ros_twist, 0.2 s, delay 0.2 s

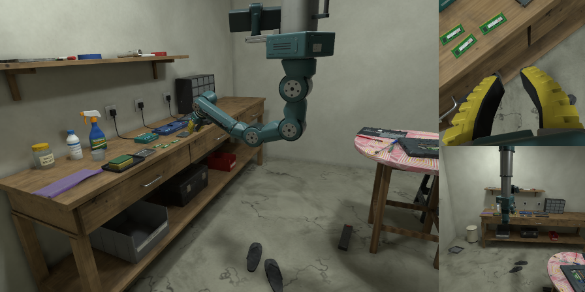R 556 103 193, 63 0 -78, -1 -100 0, 27. Base. Camera -586 851 574, 74 -59 -33, -64 -77 -5

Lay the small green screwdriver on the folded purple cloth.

twist: {linear: {x: 0.000, y: 0.000, z: 0.000}, angular: {x: 0.00, y: 0.00, z: 0.00}}
gripper: {position: 0.025}
cmd_vel: {linear: {x: -0.248, y: -0.153}, angular: {z: -0.63}}
